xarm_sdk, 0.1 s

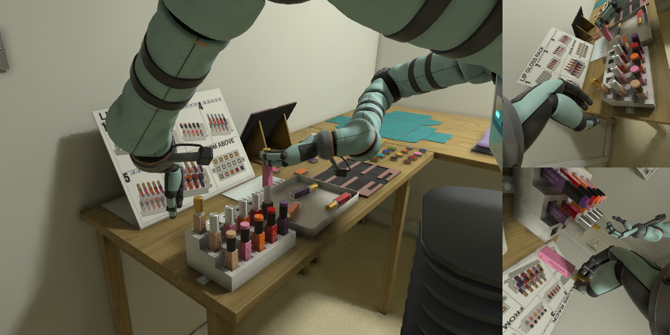R 507 -90 180, 94 -30 -19, 30 95 -2, 12, tips 14 26 104, 19 50 106, 4 51 105. L 567 194 173, 0 0 -100, -46 89 0, 21, tips 13 -22 104, 18 -56 105, 4 -56 105. Base. Camera 224 652 466, 37 -85 -37, -92 -40 0
right.set_servo_cartesian([506.7, -89.9, 179.6, -174.4, 79.2, 168.1])
right.set_gripper_position(128)
right.move_thumb(13.5, 26.0, 104.2)
right.move_index(19.2, 50.2, 105.8)
right.move_middle(3.8, 51.4, 105.0)
left.set_servo_cartesian([566.6, 193.8, 173.4, 179.9, -0.1, -152.9])
left.set_gripper_position(225)
left.move_thumb(12.8, -22.3, 104.3)
left.move_index(18.1, -56.4, 105.1)
left.move_middle(3.7, -56.1, 105.4)
base.move(0.0, 0.0, 0.0)

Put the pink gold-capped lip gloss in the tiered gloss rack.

right.set_servo_cartesian([512.5, -74.4, 180.5, -176.5, 78.8, 167.3])
right.set_gripper_position(0)
right.move_thumb(15.4, 43.3, 98.1)
right.move_index(17.5, 37.7, 100.9)
right.move_middle(4.1, 46.9, 103.4)
left.set_servo_cartesian([566.5, 193.6, 173.4, 179.9, -0.1, -152.9])
left.set_gripper_position(228)
left.move_thumb(13.0, -22.7, 104.5)
left.move_index(18.1, -56.5, 105.2)
left.move_middle(3.8, -56.4, 105.6)
